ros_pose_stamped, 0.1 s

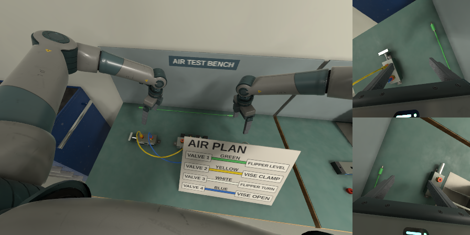R 609 -268 98, -3 -25 -97, -95 -30 11, 109. L 575 250 100, -11 28 -95, 97 -19 -16, 118. Base. Camera 130 13 727, 58 10 -80, 18 -98 0
right_pose: {position: {x: 0.6091, y: -0.2678, z: 0.0980}, orientation: {x: 0.805, y: -0.579, z: 0.061, w: 0.114}}
right_gripper: {position: 0.1094}
left_pose: {position: {x: 0.5754, y: 0.2505, z: 0.1003}, orientation: {x: -0.768, y: -0.622, z: -0.047, w: 0.143}}
left_gripper: {position: 0.1181}
base: {forward: 0.0000, left: 0.0000, turn_left: 0.000}

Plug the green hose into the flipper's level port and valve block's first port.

right_pose: {position: {x: 0.6425, y: -0.2569, z: 0.0802}, orientation: {x: 0.773, y: -0.597, z: 0.143, w: 0.157}}
left_pose: {position: {x: 0.6033, y: 0.3073, z: 0.0816}, orientation: {x: -0.726, y: -0.650, z: -0.123, w: 0.187}}
